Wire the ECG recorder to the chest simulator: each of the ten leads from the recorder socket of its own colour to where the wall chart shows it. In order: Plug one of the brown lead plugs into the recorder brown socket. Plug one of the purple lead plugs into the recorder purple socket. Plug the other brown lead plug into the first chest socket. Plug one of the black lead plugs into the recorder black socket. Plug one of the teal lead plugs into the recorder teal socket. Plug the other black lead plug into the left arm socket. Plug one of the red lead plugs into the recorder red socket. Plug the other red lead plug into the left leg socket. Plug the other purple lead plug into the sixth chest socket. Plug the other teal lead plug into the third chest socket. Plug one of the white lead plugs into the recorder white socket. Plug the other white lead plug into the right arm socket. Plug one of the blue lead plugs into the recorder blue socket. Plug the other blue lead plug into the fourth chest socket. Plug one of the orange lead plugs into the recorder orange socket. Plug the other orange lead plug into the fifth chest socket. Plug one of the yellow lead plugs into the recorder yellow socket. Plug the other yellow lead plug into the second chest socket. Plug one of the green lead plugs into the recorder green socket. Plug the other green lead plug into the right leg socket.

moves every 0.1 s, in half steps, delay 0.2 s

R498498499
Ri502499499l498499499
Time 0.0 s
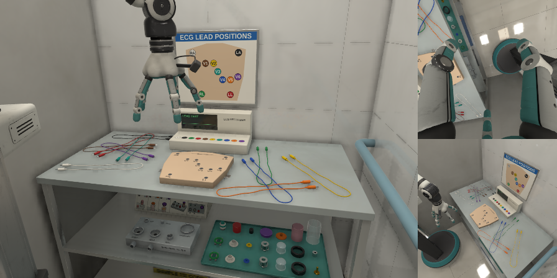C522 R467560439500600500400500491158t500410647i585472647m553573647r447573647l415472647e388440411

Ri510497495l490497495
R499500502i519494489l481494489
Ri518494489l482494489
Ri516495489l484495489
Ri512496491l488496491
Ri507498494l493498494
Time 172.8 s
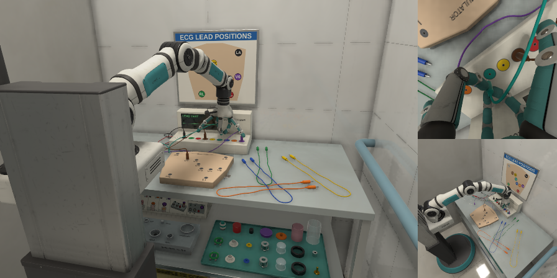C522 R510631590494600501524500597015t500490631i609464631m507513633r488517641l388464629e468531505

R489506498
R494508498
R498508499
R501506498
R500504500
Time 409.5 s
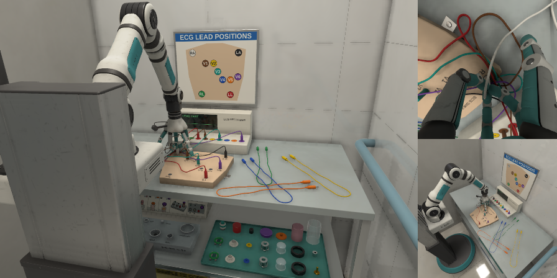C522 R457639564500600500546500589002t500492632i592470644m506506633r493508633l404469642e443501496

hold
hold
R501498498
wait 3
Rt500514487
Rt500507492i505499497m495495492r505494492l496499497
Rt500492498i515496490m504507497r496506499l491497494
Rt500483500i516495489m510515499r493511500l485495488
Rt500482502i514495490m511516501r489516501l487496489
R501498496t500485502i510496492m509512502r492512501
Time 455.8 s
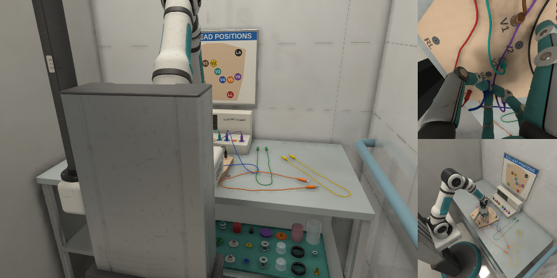C522 R486634523500600491600501502012t500489630i609465631m509514637r494513633l400468640e479488471

R507510495508500499500
R505508494
hold
hold
R500506497
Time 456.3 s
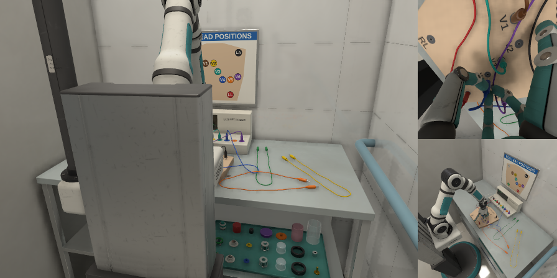C522 R486636523500600495600500501012t500489630i609465631m510514637r494513633l400468640e479488471

R497512497
R498512499
R500508500
R501506498
R501506498
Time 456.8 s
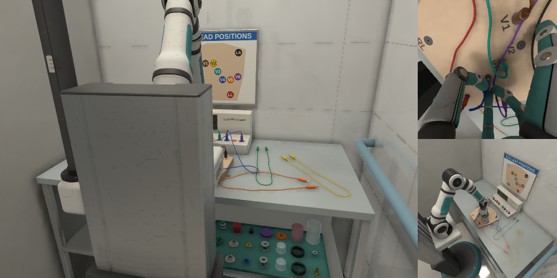C522 R486638523500600495600500501012t500489630i609465631m510514637r494513633l400468640e479489473

R501506498
R501506498
R503504497
R503502497
hold
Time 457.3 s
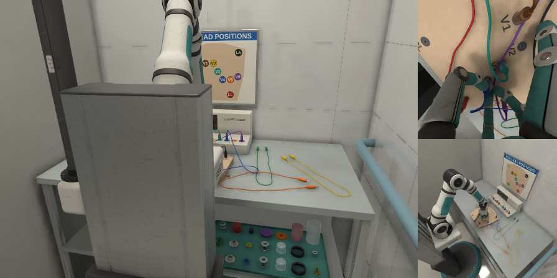C522 R486640523500600495600500501012t500490630i609465631m509514637r494513632l399468640e479490474

hold
R503502497503500500500
R503504500504500501500
R503504500506500500500
R503504500506500500500
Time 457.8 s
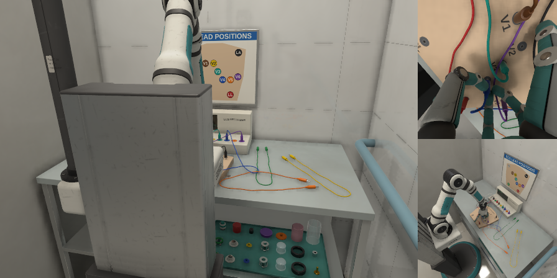C522 R486640523500600496600500502012t500490630i609465631m509514637r494513632l399468640e479490474

R501504498506500500500
R501506498
hold
hold
Rt500495503m499498495r497499500l488496489
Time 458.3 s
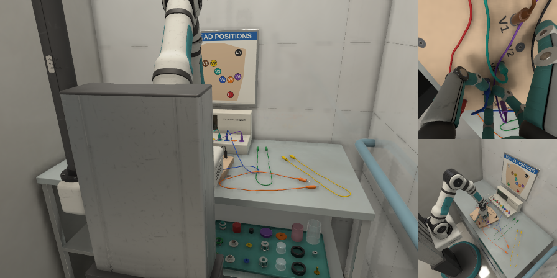C522 R486641524500600500600500502012t500489630i609465631m509514637r494513632l399468640e479490473

R503504497t500491504m501500496r494501501
Rt500490504m501501496r494502501
Rr495503501l492497493
R501496496t500499500r499501500l493498494
R501490496t500502499r501500500l496499496
R501482496l498499498
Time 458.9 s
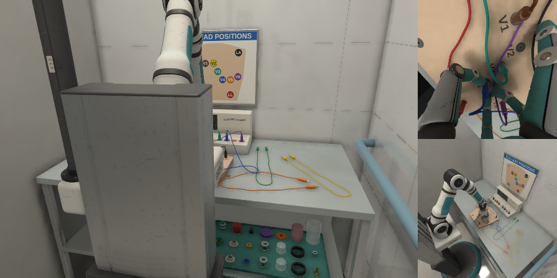C522 R486641524500600500600500502022t500479634i609465631m510514632r488514633l390465632e479490474

R501476496t500502499
R501476496
R500484497
R501492498
hold
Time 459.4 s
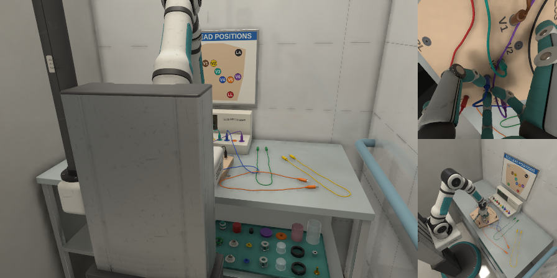C522 R486637523500600500600500502019t500482633i609465631m510514632r489514633l387463629e479487470

hold
Rt500502500i504499498m499499500r501499500
Rt500505500m498496500r503496500
hold
Rt500505500m497496500r503496500
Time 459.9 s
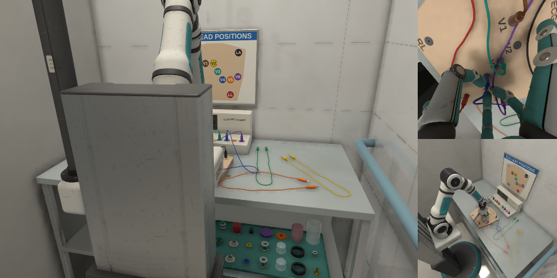C522 R486636523500600500600500502017t500484633i613464629m509513632r490513633l387463629e479487470

Rt500505500m497496500r503496500
Rt500505500m497496500r503496500
Rt500505500m497496500r504496500
Rt500505500m496496500r504495500
Rt500501500m498499500r501499499
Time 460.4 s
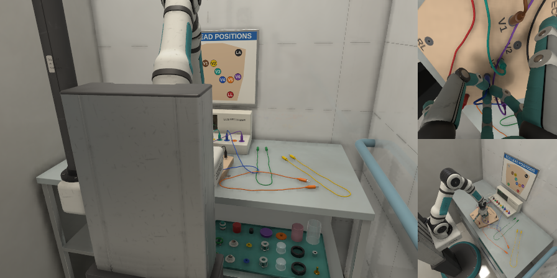C522 R486636523500600500600500502003t500491633i613464629m506508633r494508634l387463629e479487470

Rt500506495i499500501m496495495r505494494l502501501
Rt500512489i496501504m493490490r508490489l504502504
R501504498t500516486i493502506m491488487r510486486l506502505
R503506497t500513490i493502506m493490491r508489490l506502505
R501510496t500513489i494502505m492490490l506502505
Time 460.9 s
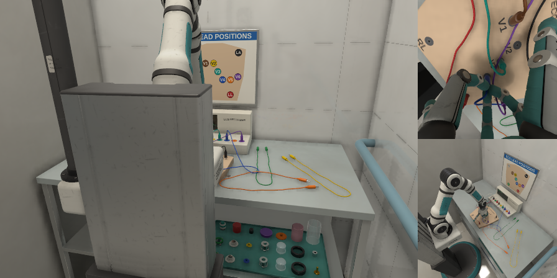C522 R486636523500600500600500502001t500492633i610465632m505507633r494507634l390465632e479487470

R501512496t500514488i494502505m492489489r509488488l506502505
R501516498t500516487i494502505m491488488r510487487l506502504
R501516498l506502504
R503514497l506502504
R503516497l507502504
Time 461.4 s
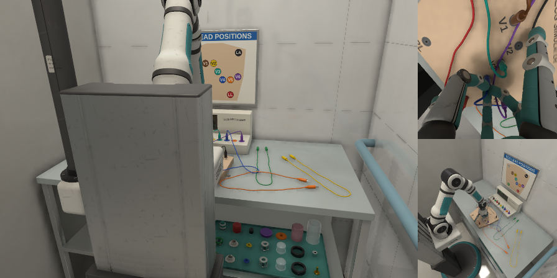C522 R486638523500600500600500502001t500492633i601467639m505507633r494508634l400468639e479488471

R503518497
R503516497
R503514497l504501502
R503510497
R503506497
R503504497l503501501
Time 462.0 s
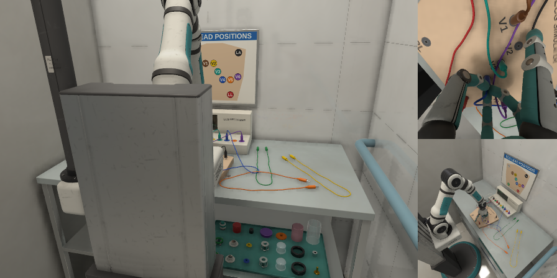C522 R486638523500600500600500502001t500492633i600468640m505507633r494508634l407470644e479488471

hold
R503504497
hold
hold
R501498498
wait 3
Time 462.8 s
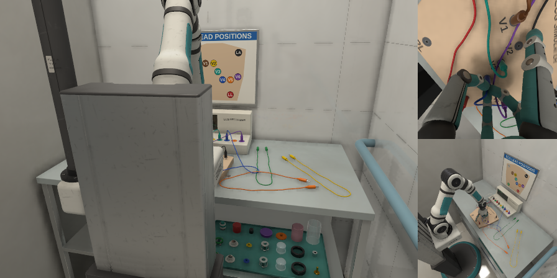C522 R486638523500600500600500502001t500493633i600468640m505507634r494508634l411471645e479488471

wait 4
Rt500514487
Rt500505492i503499497m496495493r504494492l493498496
Rt500490499i506498495m506508500r494508500l484495491
Rt500483500i512496490m509513500r490514499l481494488
Rt500483501m509513500r490515500l484495489
Rt500486501i508497493m508511500l489496491
R501498496t500493500
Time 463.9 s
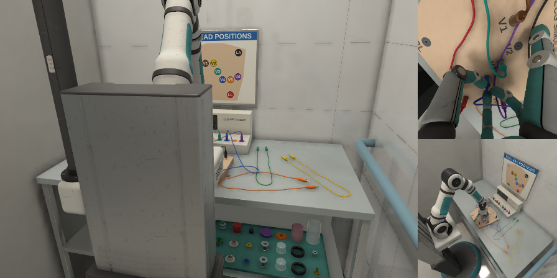C522 R486638523500600500600500502027t500479633i609465632m512517633r487518633l393465634e479488471

Rt500497500l497499497
hold
hold
R501496498
R503482497
R505462497
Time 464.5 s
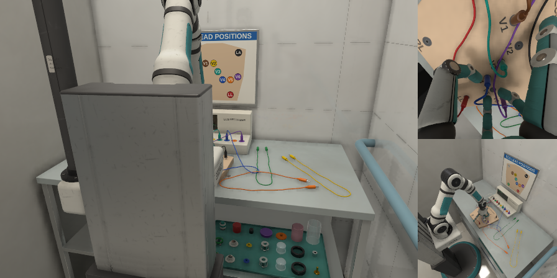C522 R486638523500600500600500502040t500472633i613463629m517523632r484523633l387463629e479488471

R508430497500502500500
R521408494500512500500
R564422487500540500500
R608454479499566502500
R633482474499580502500
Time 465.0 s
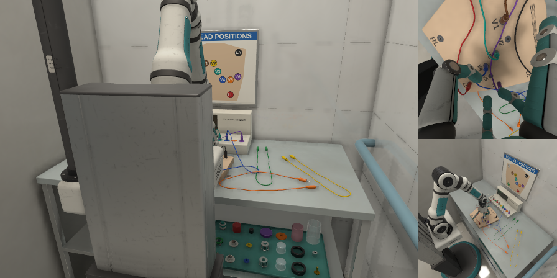C522 R492620522501600500599499488040t500472633i613463629m517523632r484523633l387463629e480480457

R638496471500584500500
R635502469500586497500
R632502469498586499500
R632502469498586499500
R634500470500584497500
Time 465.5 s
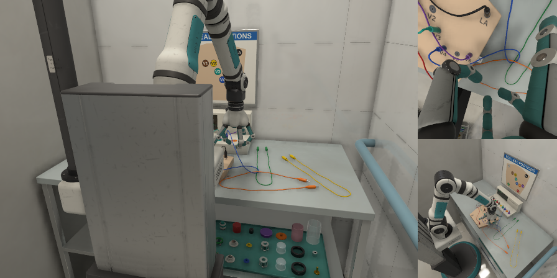C522 R527618515499600500563501423040t500472633i613463629m517523632r484523633l387463629e493481455

R633498472500584497500
R631496470498586499500
R634498470498586499500
R634506470500582497500
R624526475500576497500
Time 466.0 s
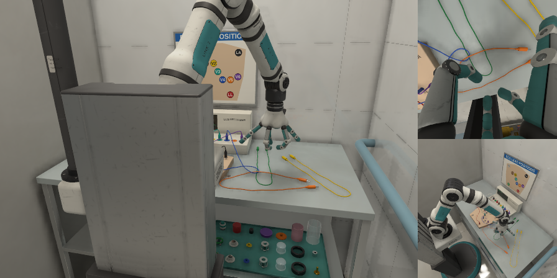C522 R563618508499600500489500401040t500472633i613463629m517523632r484523633l387463629e509487455

R604550481500564497500
R566576485498542499500
R530588489500520497500
R507584495
R498564499
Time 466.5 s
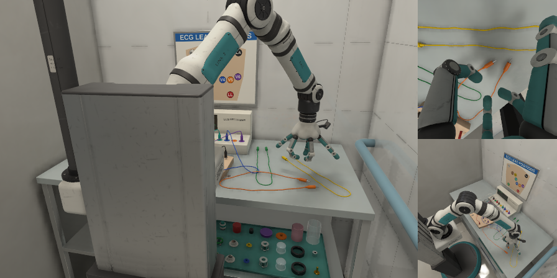C522 R586633503499600500444499417040t500472633i613463629m517523632r484523633l387463629e525501459

R496534499
R496510499500500500500
hold
hold
hold
hold
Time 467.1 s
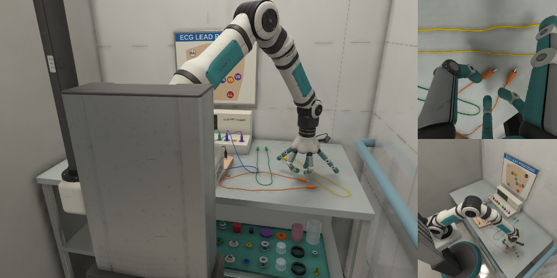C522 R585641503500600500444500417040t500472633i613463629m517523632r484523633l387463629e528506462

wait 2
R498522499500502500500t500503500m499499500r501498500
R498544499501504498500t500506500m497496500r503496500
R497550497r503496500
R497538497500502500500t500505500m497496500r503496500
R497528497500502500500t500503500m497496500r503496500
R498522499t500501499i499500501m499499499r501498499l501500501
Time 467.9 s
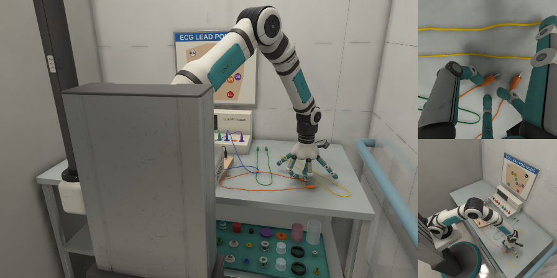C522 R585650503500600500443500418031t500477633i613463629m514520632r486519633l387463629e532511464

Rt500505496i496502504m497496497r503495497l505502504
Rt500499500i500501500m500500501r500500501l500500501
R498502499t500501500i499501501m499498500r501499500l501500501
Rt500502499i497501503m498497499r502498499l503501503
Rt500506497i494502505m497495497r503496497l506502505
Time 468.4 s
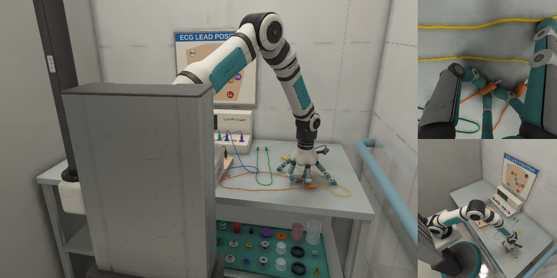C522 R585654503500600500442500419022t500481631i611464631m511516631r489515631l389464630e533513465

Rt500509494m495493495r505493495l506502505
Rt500508495i494502505m495494495r505493495l506502505
Rt500506497i494501505m496495497r504494497l506502505
hold
Rt500506498i494501505m497494498l506502505
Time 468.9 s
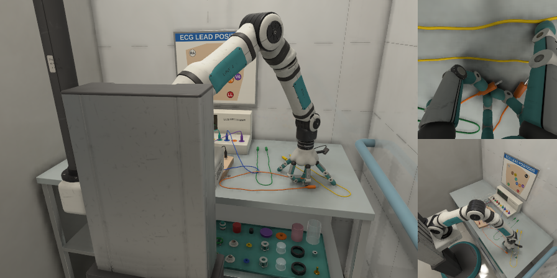C522 R585654504500600500442501419011t500487628i609465633m508512628r493511629l391465633e533513465

Ri492502506m497494497r504493496l506502505
Rt500507496i492502506m497493496r504493495
Rt500508496r504492495
Rt500508495i494502505m496492494r504492494
hold
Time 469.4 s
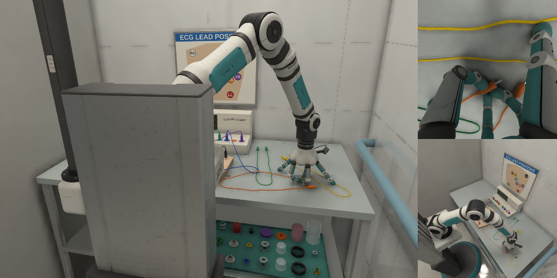C522 R586653504501600501442501419010t500487629i607466634m507511630r493511631l392465634e532513465

R497500497
R495488496i492502506r504491493l506502505
R495468496
R497436497l506502505
R498408499
R497388500
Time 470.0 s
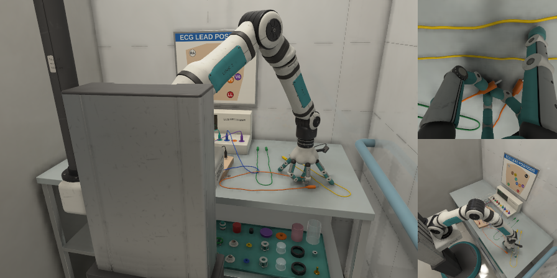C522 R585649503500600500442500419010t500488630i601467640m507511631r493511631l397467638e530508463

R496378505500494500500
R496380517499474502500
R494394532499452502500
R491428547499432502500
R489462556500420500500
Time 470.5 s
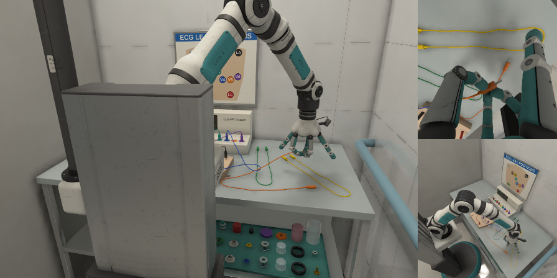C522 R585619506500600500453500412010t500488630i600468640m507511631r493511631l400468640e519494457

R485486561500414500500
R485494561500414500500
R485498561500414500500
R486498562502414501500
R486498562502414501500
